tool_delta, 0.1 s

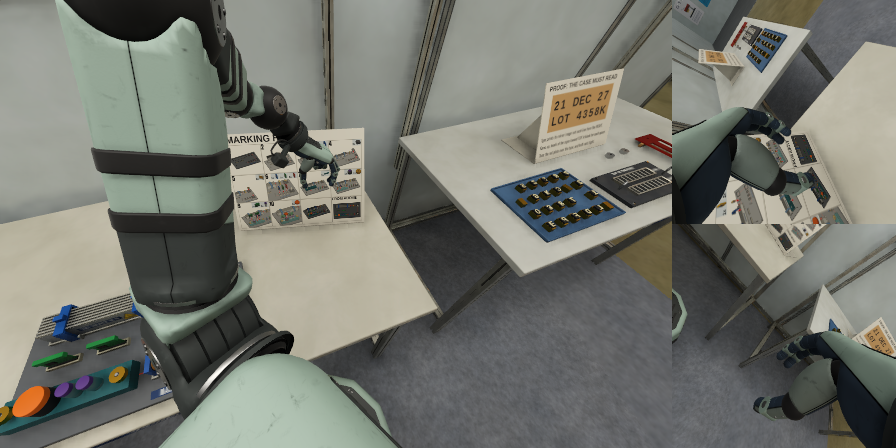R 543 471 -182, 0 100 0, -26 0 97, 51, tips 12 8 104, 20 71 105, 5 71 105, -8 34 56. L -44 396 441, -10 99 -4, -94 -10 -32, 50, tips 13 -8 104, 20 -71 105, 5 -71 105, -9 -34 56. Base. Head 40 52. Camera 654, 0 78 62, 100 0 0

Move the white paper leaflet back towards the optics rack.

R499500500500500500501t500499500i500500500m500500500r500500500 L438500488497504462499t500500500i500500500m500500500r500500500 B500500500
